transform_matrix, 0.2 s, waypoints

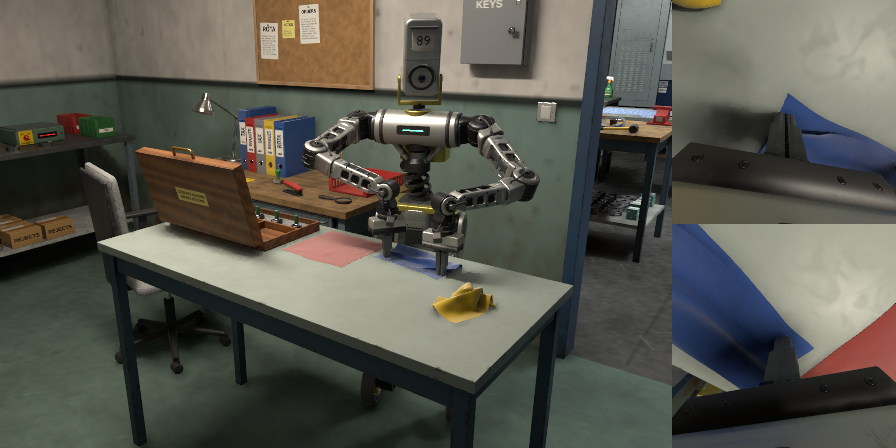R 393 3 14, 1 0 -100, 61 -79 0, 0. L 479 200 14, 0 0 -100, -20 -98 0, 2. Base. Camera 2089 549 680, -88 -37 -30, -39 92 -1
right matrix: 0.795 0.607 0.007 0.393 0.607 -0.795 0.002 0.003 0.007 0.002 -1.000 0.014; gripper: 0.000
left matrix: 0.980 -0.197 -0.003 0.479 -0.197 -0.980 -0.003 0.200 -0.002 0.004 -1.000 0.014; gripper: 0.002
base: 0.000 0.000 0.000

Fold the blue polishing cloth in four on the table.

right matrix: 0.823 0.568 -0.003 0.390 0.568 -0.823 0.000 -0.008 -0.002 -0.002 -1.000 0.014
left matrix: 0.982 -0.189 -0.005 0.479 -0.189 -0.982 -0.002 0.201 -0.004 0.003 -1.000 0.010; gripper: 0.006
base: 0.000 0.000 0.001
